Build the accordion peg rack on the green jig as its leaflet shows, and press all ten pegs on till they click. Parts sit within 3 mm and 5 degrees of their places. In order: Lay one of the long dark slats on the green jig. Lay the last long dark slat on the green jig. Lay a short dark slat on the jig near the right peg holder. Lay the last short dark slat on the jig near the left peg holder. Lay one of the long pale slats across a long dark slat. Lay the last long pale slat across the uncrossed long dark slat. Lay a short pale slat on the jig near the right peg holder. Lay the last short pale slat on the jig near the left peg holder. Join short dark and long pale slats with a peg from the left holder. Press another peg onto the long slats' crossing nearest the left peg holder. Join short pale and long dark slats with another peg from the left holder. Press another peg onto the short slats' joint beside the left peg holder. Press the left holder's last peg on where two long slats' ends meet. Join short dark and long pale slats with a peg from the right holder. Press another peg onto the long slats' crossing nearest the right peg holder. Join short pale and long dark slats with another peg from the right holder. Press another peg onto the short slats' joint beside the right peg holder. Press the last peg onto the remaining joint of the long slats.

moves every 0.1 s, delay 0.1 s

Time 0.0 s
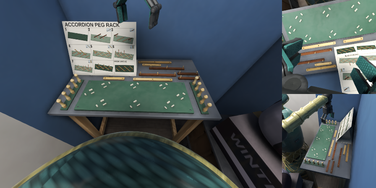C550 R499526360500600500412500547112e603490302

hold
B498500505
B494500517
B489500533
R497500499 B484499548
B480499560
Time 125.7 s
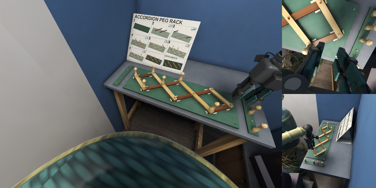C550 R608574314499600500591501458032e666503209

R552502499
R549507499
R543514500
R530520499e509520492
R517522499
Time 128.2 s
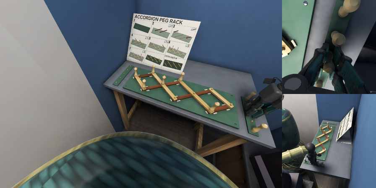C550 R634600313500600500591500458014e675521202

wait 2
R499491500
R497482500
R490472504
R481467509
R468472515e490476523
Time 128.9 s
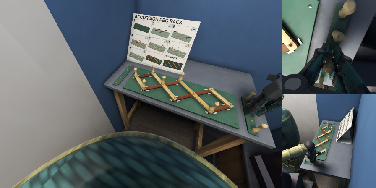C550 R631591314500600500591500458014e673516204

R458482517e489475532
R454492520e487474537
R453498522e486476540
R452501522
R451501522
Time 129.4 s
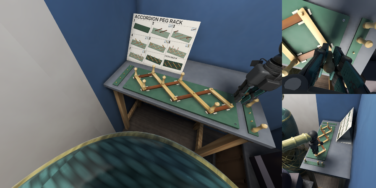C550 R609585324500600500591499458014e665502224

R451501522
R453500522
R456502521
R458505519
R464508516e483494534
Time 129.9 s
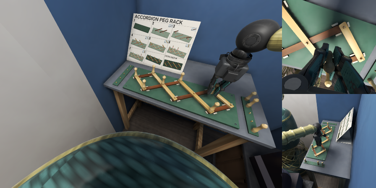C550 R584585335500600499591499459014e653491247

R472509513e488498527
R483510508
R492511504
R497507501
hold
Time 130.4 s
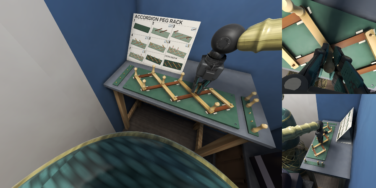C550 R573591340500600500591500458014e648491256

hold
R500500500
R500501499
R500502499
R500504499
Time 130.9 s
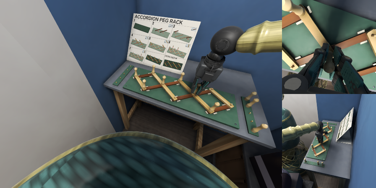C550 R573591340500600500591500458014e649491256

R500505500
R500506500
R500505499
R500506500
R499507500
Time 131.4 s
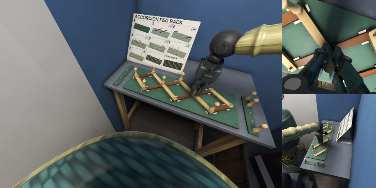C550 R573593340500600500591500458014e649492257

R499508500
R499510500
hold
R500503499
R500502499
R500501499
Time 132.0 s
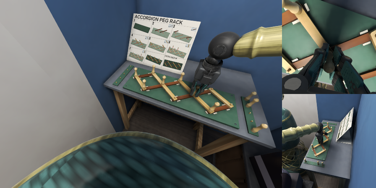C550 R573594340500600500591500458014e649492257

hold
hold
R500501500500500500518
hold
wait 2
R499497499
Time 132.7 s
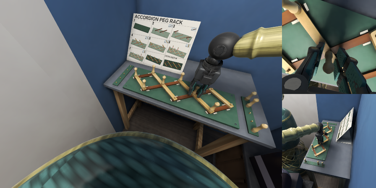C550 R573595339500600500591500458032e649492257

R499489499
R500478500
R500468500
R500464500
R503467499
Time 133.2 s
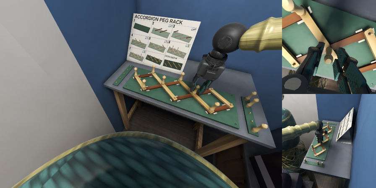C550 R573584339500600500591500458032e648488252

R510473499
R526482498
R540489498
R549494497e522518474
R553496497
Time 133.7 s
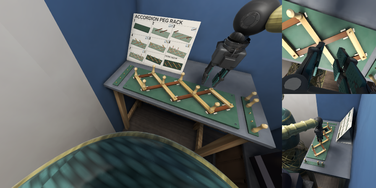C550 R586573338499600500591501458032e655492240

R553498497
R552499496
R551501496
R551503496
R551503496
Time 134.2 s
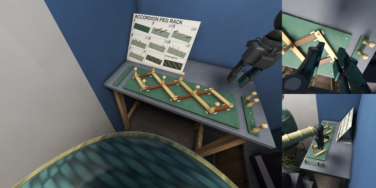C550 R617573336499600500591501458032e664501226

R550505496
R549509497
R544515497e511519488
R531521497e510518492
R519523497
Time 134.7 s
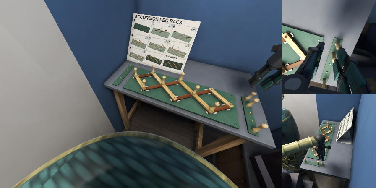C550 R641579334499600500591501458032e670511218

R509519499
R503513500
R500507500
R500502500
hold
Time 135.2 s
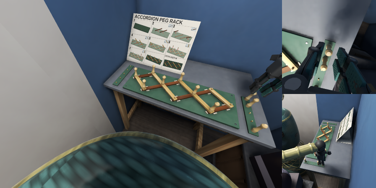C550 R643586334500600500591500458032e672514218

hold
R499506501
R499513501
R500520500
R500522500
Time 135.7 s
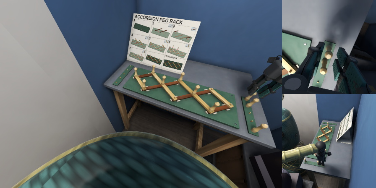C550 R644592334500600500591500458032e673515219

R500521500
R500519500
R499514500
R499509499
hold
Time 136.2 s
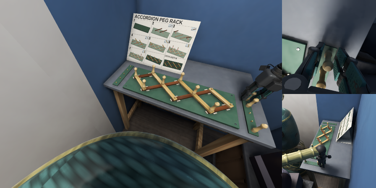C550 R644600334500600500591500458032e674518220

R500501500
R500500500500500500468
hold
hold
hold
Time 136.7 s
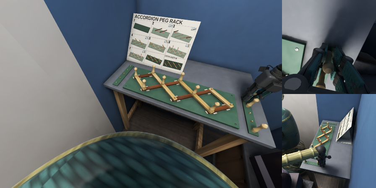C550 R644600334499600500591501458014e674518220

R500499500
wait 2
R500489499
R498479500
R490470505
R479469512
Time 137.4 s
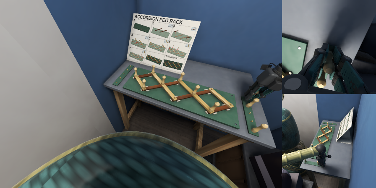C550 R643594334499600500591501458014e672515220

R466477517
R457486519e488483529
R451493518e487485532
R449498516e486485532
R450502512e486486530
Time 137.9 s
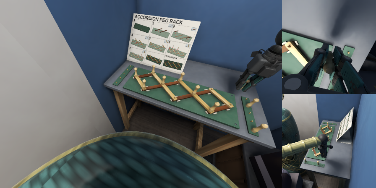C550 R622585343500600500591500458014e665505235

R452504509e487489527
R460507506
R470509504
R481510501
R490510500
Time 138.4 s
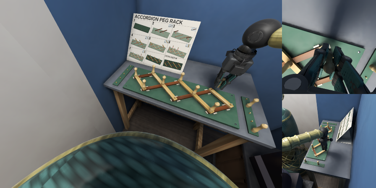C550 R601589346500600500591500458014e660501246

R497506500
hold
R500500500
hold
hold
R500501501
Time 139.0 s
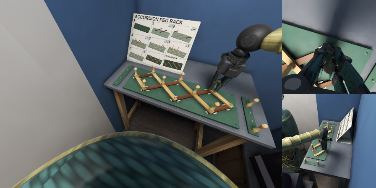C550 R600591346500600500591500458013e660501247

R500502502
R499504501
R499505500
R499505499
R499505500
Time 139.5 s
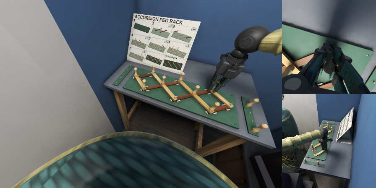C550 R600593347500600500591500458013e659502248

R499506500
R499507500
R499509500
R500510500
R500507500
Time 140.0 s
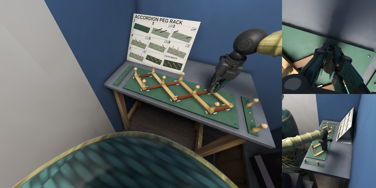C550 R600595347500600500591500458013e660502249

R500502500
R500500500
hold
hold
R500500500500500500518
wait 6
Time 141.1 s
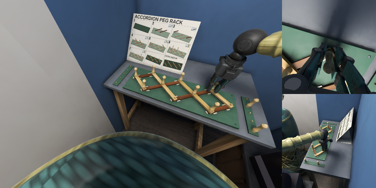C550 R600595347500600500591500458032e660502248

hold
R500496500
R500487500
R499476500
R498466500
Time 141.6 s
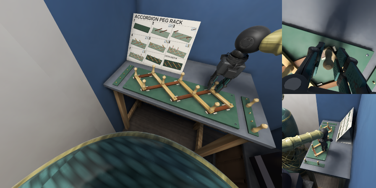C550 R600588347500600500591500459032e659500247

R500464500
R502468498
R509477493
R521484486
R532491478
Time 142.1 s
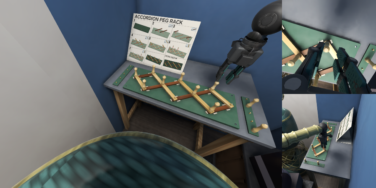C550 R605575344500600500591500458032e660497238

R540496474e519517462
R543499472
R543502471
R541505472
R538510476
